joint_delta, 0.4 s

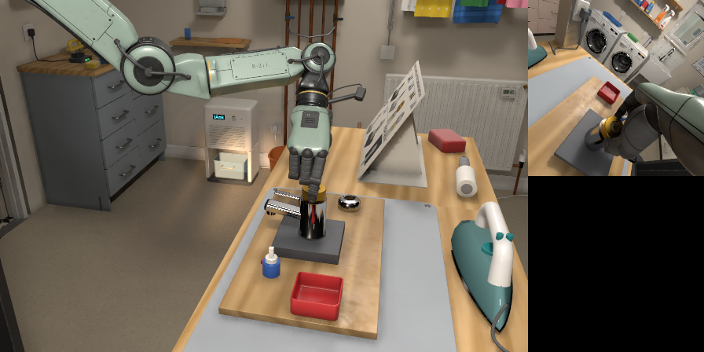R joints -7 37 58 -36 -107 105, 681 -43 150, -1 0 -100, -25 -97 0, 25, tips 20 25 148, 20 87 150, 8 52 87, -13 49 77. Torso joints 841. Base. Camera 522 -963 607, 6 91 -42, 100 -6 0

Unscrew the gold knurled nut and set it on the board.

R505370723499643157485t500516497i502483496m500500494r500500495 B500500500
